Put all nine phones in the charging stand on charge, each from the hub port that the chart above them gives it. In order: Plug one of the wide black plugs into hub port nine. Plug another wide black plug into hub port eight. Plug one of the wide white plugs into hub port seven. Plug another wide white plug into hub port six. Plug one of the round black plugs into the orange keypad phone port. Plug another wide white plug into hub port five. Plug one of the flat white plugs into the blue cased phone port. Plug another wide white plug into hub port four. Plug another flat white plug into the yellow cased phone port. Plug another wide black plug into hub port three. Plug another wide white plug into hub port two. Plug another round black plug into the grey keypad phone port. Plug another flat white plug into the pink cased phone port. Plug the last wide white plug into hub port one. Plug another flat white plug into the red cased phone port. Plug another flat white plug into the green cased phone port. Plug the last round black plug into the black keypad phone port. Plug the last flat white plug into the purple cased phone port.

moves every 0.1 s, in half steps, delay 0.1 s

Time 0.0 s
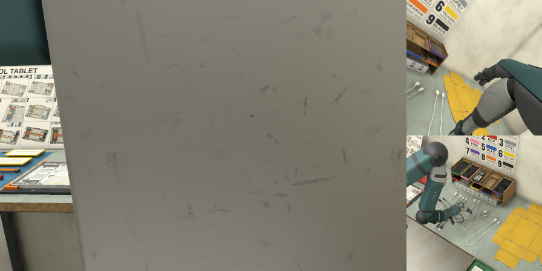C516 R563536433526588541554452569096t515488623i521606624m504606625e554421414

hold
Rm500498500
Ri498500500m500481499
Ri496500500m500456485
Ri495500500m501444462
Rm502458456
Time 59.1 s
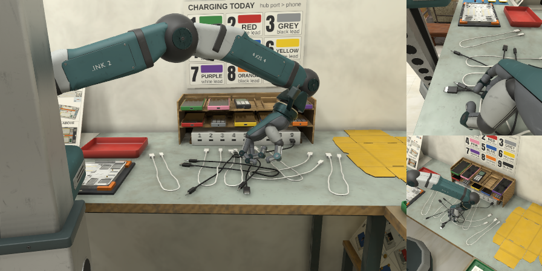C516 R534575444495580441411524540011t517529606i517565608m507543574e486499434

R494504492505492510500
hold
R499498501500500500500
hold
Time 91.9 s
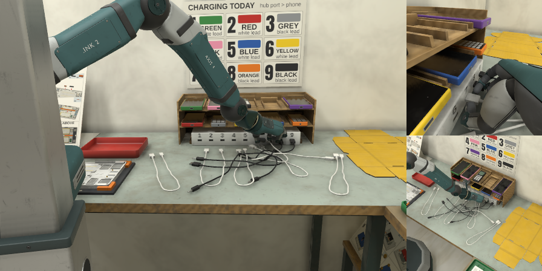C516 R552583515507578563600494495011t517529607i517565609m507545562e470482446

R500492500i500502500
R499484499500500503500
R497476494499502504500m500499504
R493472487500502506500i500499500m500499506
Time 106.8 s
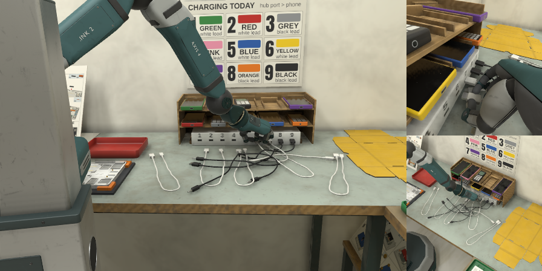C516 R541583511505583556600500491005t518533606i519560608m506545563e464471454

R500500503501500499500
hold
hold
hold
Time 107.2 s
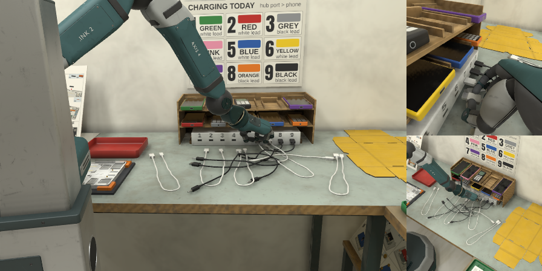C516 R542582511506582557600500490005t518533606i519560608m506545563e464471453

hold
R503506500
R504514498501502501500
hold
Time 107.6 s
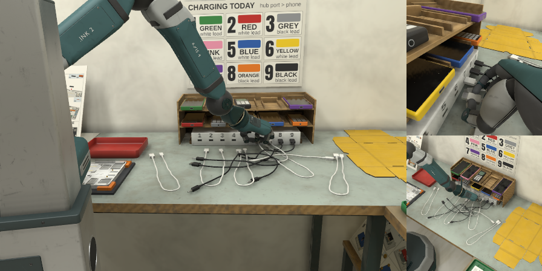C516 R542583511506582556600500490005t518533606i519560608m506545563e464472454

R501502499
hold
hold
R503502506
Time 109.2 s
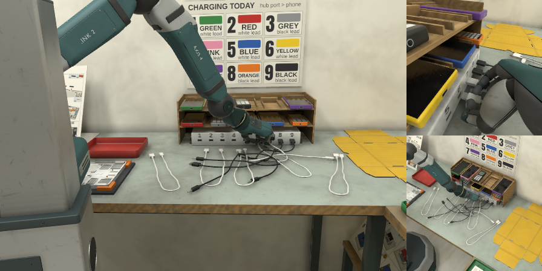C516 R543584513506581559599501489004t519532607i518559608m506545563e466474455

hold
R502504518
R505506510497498500500
R503506506
R501504501
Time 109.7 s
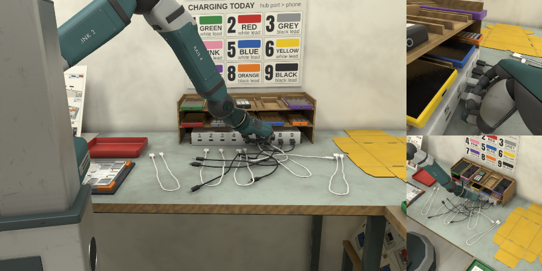C516 R543584513506581559599500489004t519532607i518559608m506545563e466474455

R499502501
R499502501500500500500
hold
hold
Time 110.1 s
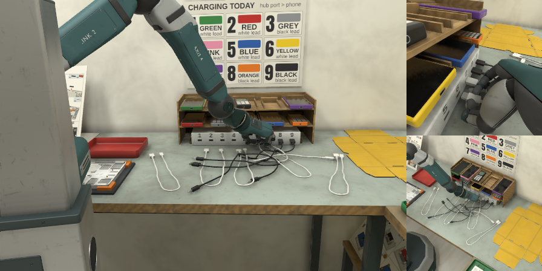C516 R543585513507581558599500489004t519532607i518559608m506545563e466474455

R499498504496496499500
R499496507493492499500
R499496510t501519489i504482489m500501499
R499498513t501519488i504482488
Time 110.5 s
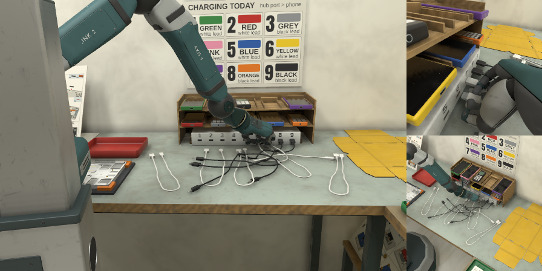C516 R543584512506582556600499491004t519532607i518559608m506545563e466473455

R499500516500498500500t501520487i504481487
R498502514
R499502513500498500500
R499502513500498500500
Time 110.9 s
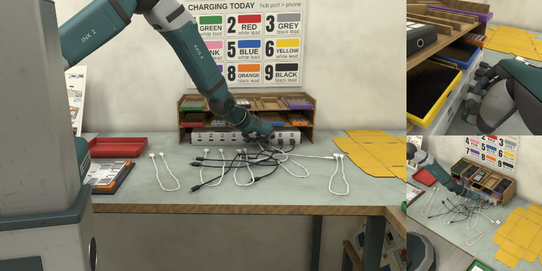C516 R543584514505583556600499492005t519533607i519559608m506546562e465474455

hold
hold
hold
R499502510
R499504513500498500500
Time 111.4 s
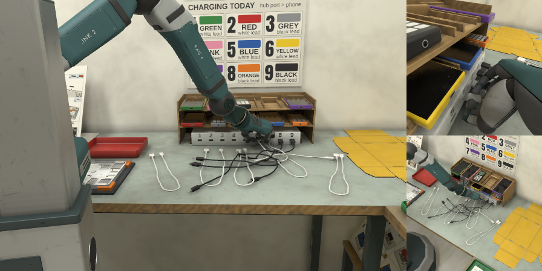C516 R543584515505583556600499493005t518533607i519559608m506546562e465474456

R499504513
R500504514
R499504516499498501500
R499504516
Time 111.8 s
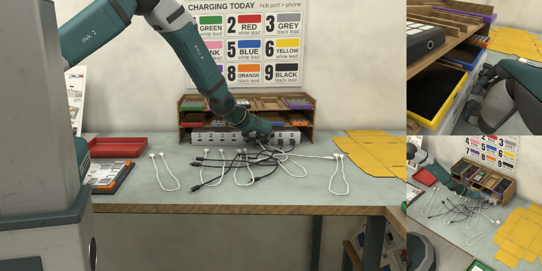C516 R543584516505583556600498494004t516533606i519559608m506546562e465474456

R500504514t506519489
hold
R499504507
R499504504
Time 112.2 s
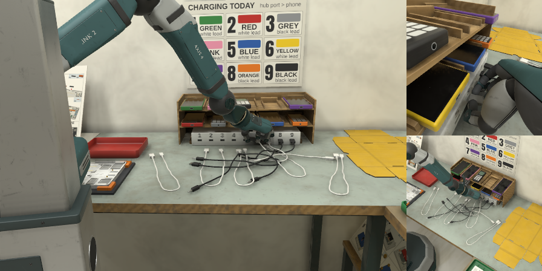C516 R543583517504583556600498494004t515533606i519559608m506546562e465474456

R500504503
hold
hold
R500500500500500500500
hold
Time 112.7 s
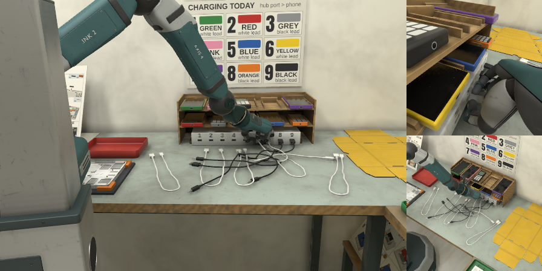C516 R543584517505583556600498494004t516533607i519559608m506546562e465474456

hold
hold
Rt504512494i502487493
Rt500502499i500498499
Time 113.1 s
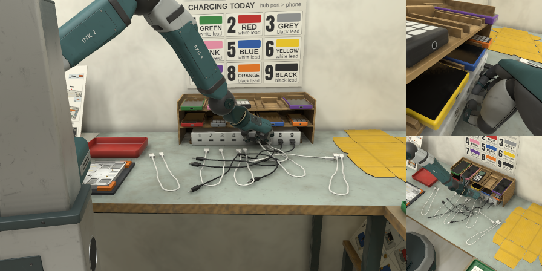C516 R543583517505583556600498495004t516533607i519559609m506546562e465474456

R500500503t499498500i499502500
Rt499496501i498504500
Rt500495500i499505500
Rt500496500
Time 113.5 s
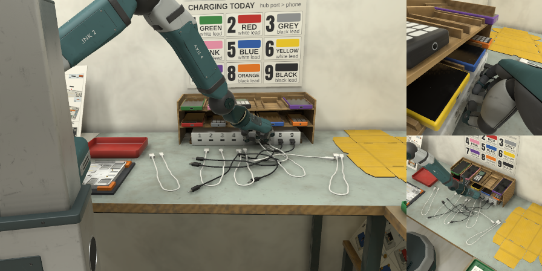C516 R543583517505583556600498494008t516530607i519561608m506546562e465474456

Rt500499499i499503500
Ri500503500
R500502497t500501500
R498504490499502501500
R498506484497502503500
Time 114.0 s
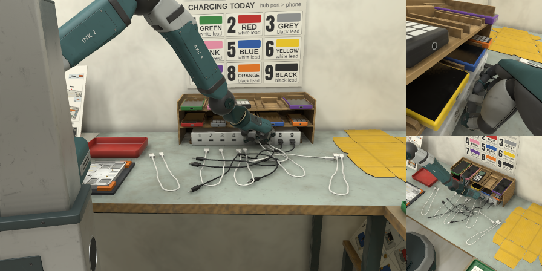C516 R543583517505583556600498494012t516528606i519565608m506546562e465474456

R498506482497502503500i499501501
R498506482
R498510484499502501500
R498510490
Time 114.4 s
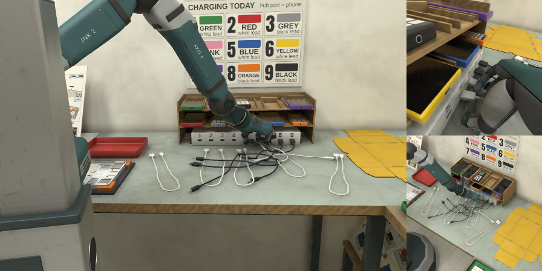C516 R543584513505584555600499493012t516529607i519566608m506546562e465473455

R498506496499500501500i500500501
hold
hold
Ri500499500
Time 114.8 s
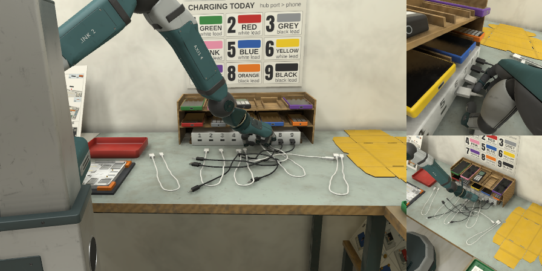C516 R542585511504584554600500493012t516529607i518565609m506546562e466473454

R501500501
R506492503
R509488505
hold
Ri500500499
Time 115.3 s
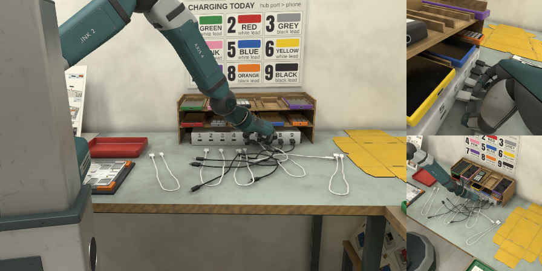C516 R544584512504584554600500493012t516529607i518564609m506546562e465473454

Rt501500500i500501499m500499504
Rm500499505
Rt502505500i500495500m500498511
Rt501505500m500499509
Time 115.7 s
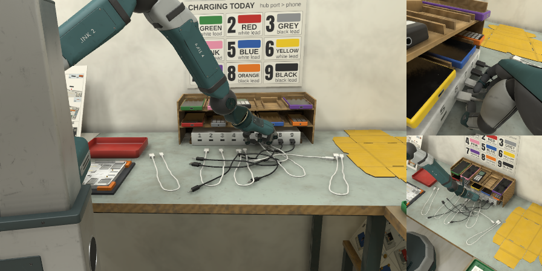C516 R544584512504584554600500493011t517529607i518565608m506544566e465473454

Ri500495500
Rt500498500i500494500
hold
Rt500498499i500494499
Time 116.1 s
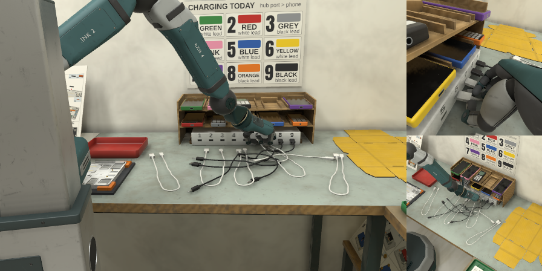C516 R544584512504584554600500493005t517531607i518558608m506543574e465473454

Rt500501499i500498499
Rt501508497i501493496m500500498
Rt501510496i502492494m500500497
Ri502491494m500500497
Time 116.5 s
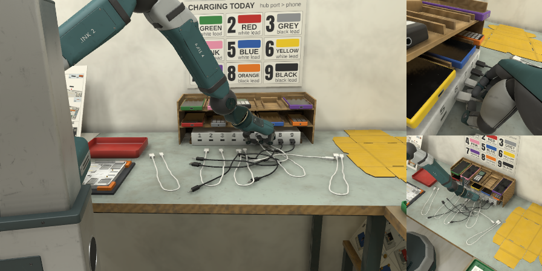C516 R544584512504584554600500493004t517531607i518557609m506544573e465473454

Rt501510495i502489493m500500497
Ri502488493m500500497
Rt502510494i503487492m500500497
R499502501t502511494m500500497
R496502502t502513492i503485490m500500497
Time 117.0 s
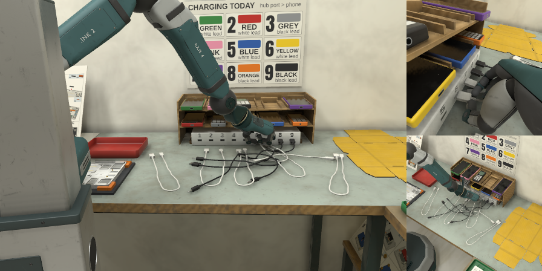C516 R543584512504584554600500493003t517532607i518557609m507544569e465473454

R494504503t502515491i504483488m500500497
R494504503t502517490i504481487m500500497
R496502507500498500500t502519488i504479485
R497502509m500501498
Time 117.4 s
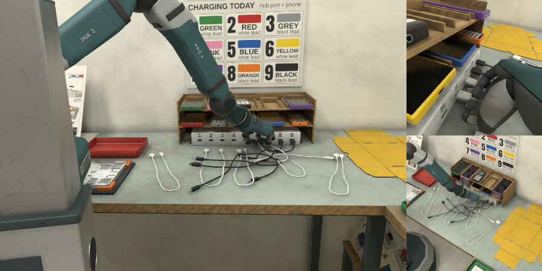C516 R543584512504584554600500492003t518532607i518557609m507544565e465473454

R496502513t502520487
R496500516
R498500517499496499500
R499502518
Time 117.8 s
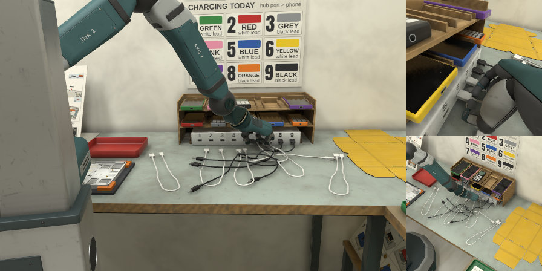C516 R543584512504584554600500493004t518533607i518557609m507545563e465473454

hold
R500502514
R500502508
R499502504500500500500
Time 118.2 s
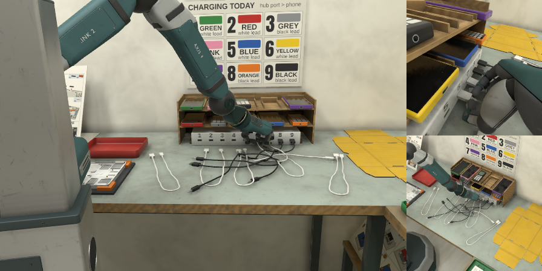C516 R543584512504584554600500493004t517533607i518558609m507545563e465473455

R499502504
hold
R499504504
hold
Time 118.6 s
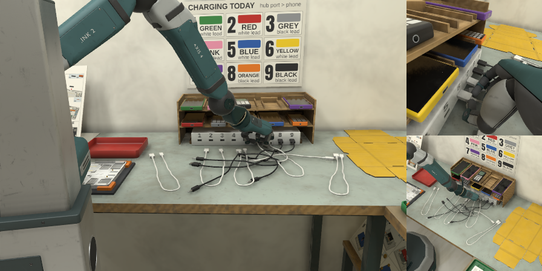C516 R542584512504584554600500493003t517533607i518558609m507545563e465473454

hold
hold
hold
hold
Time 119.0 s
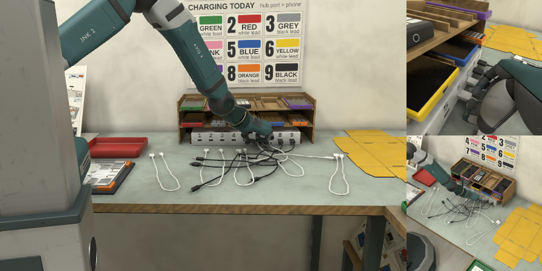C516 R542584512504584554600500493003t517534607i519557609m507545563e465473455

hold
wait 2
R500502503
hold
hold
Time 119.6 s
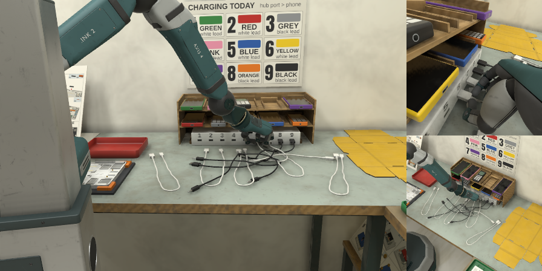C516 R542584512504584554600500493002t517534607i519557609m507545563e465473454

hold
hold
hold
R500500500500500500500
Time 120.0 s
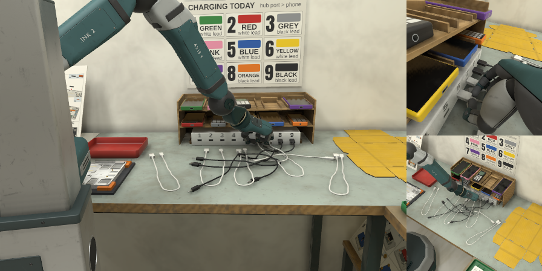C516 R542584512504584554600500493001t517534607i519556609m507545563e465473454

hold
hold
hold
R500500500
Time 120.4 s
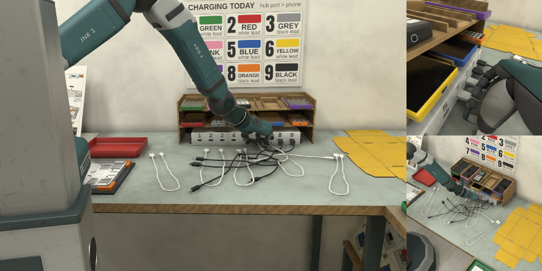C516 R542584512504584554600500493001t518534607i519556608m507545563e465473454

Rt502518488i504481487
R499500501t502517490
hold
Rt503518489i504482488
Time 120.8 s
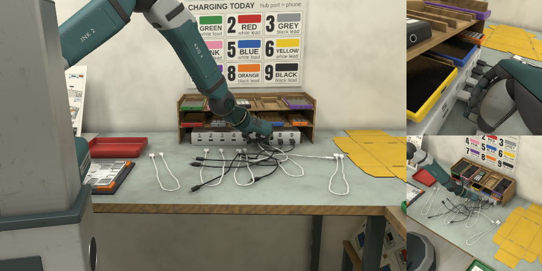C516 R543584512504584554600500493000t518537605i519552607m507545563e465473454

Rt502516490i503485489
Rt501507495i501495495m500501503
Rt500496500i499508500m500499509
Rt500492501i498513501m500500507
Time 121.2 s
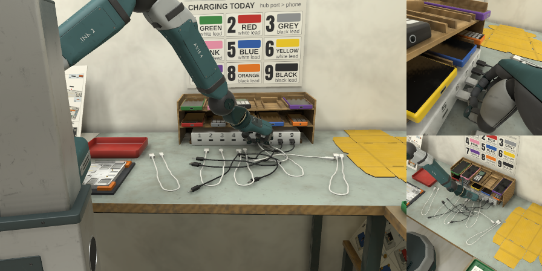C516 R543584512504584554600500493000t518537606i519552607m507545564e465473454

Rt500490502i498514501m500499504
Rt500490503i498512502m500500502
Rt501493502i500504500m500500502
Rt500498500i500499500m500500504
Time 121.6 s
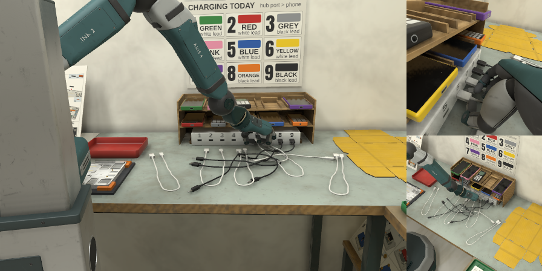C516 R542584512504584554600500493011t517529606i517566608m507544571e465473454

R500496500t500502499
R500486500
R500476497
R500470492
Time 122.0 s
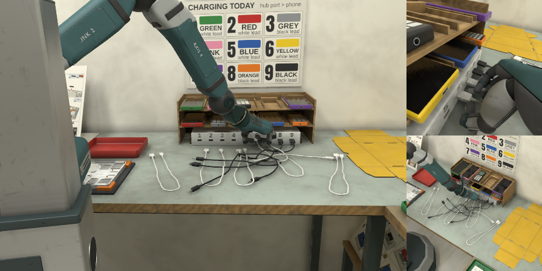C516 R542583512504584554600500493012t517528606i517566608m507544574e464472454

R504474476496502502500
R511478453493504502500
R521480431489504500500
R527482413486504500500
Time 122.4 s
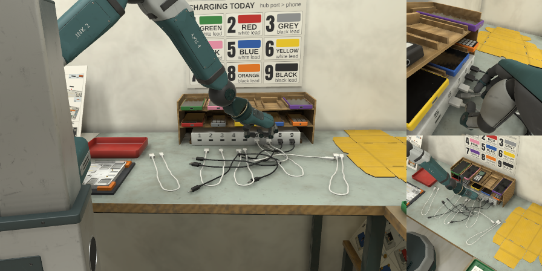C516 R543577507504585552600500491011t517528606i517565608m507544575e462468450

R531482403484506502500
R531484400484506502500
R531486400484504502500
R531488400484504502500
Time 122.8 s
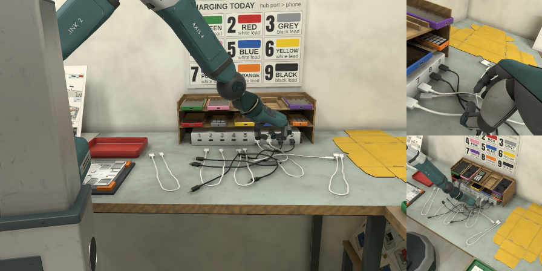C516 R549574489505590544599500488011t517528606i517565608m507544575e462463442

R532486401484504502500
R531486406484502502500
R527488419487502502500
R521490437490502502500
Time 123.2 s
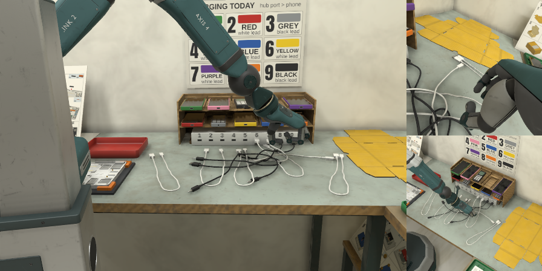C516 R555571468505594533599500486011t517528606i517565608m507544575e462461434

R514494459
R508498480497500500500
hold
hold
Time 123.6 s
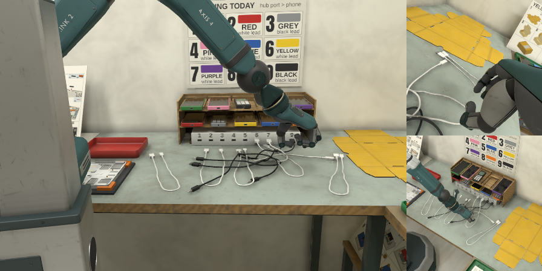C516 R559570457504596527599500485011t517528606i517565608m507544575e463461430

hold
Rt504502501i500503502
Rt524514502i498521509m499502517
Rt542532495i502550507m497527544
Rt544548482i508567491m497579545
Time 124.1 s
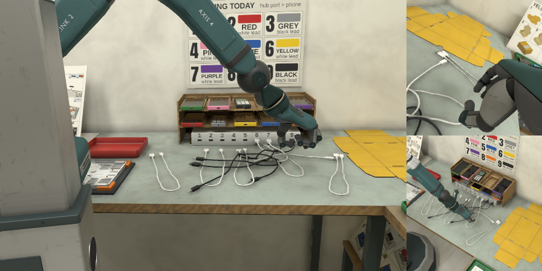C516 R559570457504596527599500485011t520529607i517567609m507544575e463461430

Rt524556470i507551484m499599516
Rt499549468i508526485m501584483
Rt491530479i504509492
Rt495511490i502500500m500512489
